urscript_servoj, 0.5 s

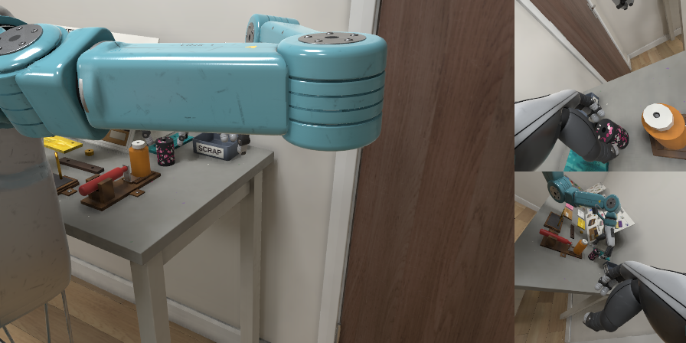R joints 122 81 -112 125 101 -51 -14, 426 -267 962, 0 1 -100, 58 81 1, 45, tips 15 17 124, 23 77 125, 6 77 125. L joints 52 6 -34 90 -141 84 167, 551 7 862, 0 0 -100, -57 82 0, 55, tips 15 -12 124, 24 -83 126, 6 -82 125. Torso joints 249. Base. Camera -216 -665 1277, 78 43 -45, 49 -87 1
servoj([2.1348, 1.4106, -1.9554, 2.1859, 1.7667, -0.8961, -0.2418]) # right
rq_move(136) # right
set_thumb([0.015, 0.017, 0.124]) # right
set_index([0.023, 0.077, 0.125]) # right
set_middle([0.006, 0.077, 0.125]) # right
servoj([0.9085, 0.0985, -0.6010, 1.5639, -2.4574, 1.4739, 2.9223]) # left
rq_move(109) # left
set_thumb([0.015, -0.012, 0.124]) # left
set_index([0.024, -0.083, 0.126]) # left
set_middle([0.006, -0.082, 0.125]) # left
set_torso([0.249])
set_base([0.000, 0.000, 0.0000])

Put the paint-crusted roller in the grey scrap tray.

servoj([0.8926, 0.1007, -0.6062, 1.5484, -2.4639, 1.4462, 2.9084]) # left
rq_move(126) # left
set_thumb([0.015, -0.017, 0.124]) # left
set_index([0.024, -0.078, 0.126]) # left
set_middle([0.006, -0.077, 0.125]) # left
set_base([0.000, 0.000, -0.0001])
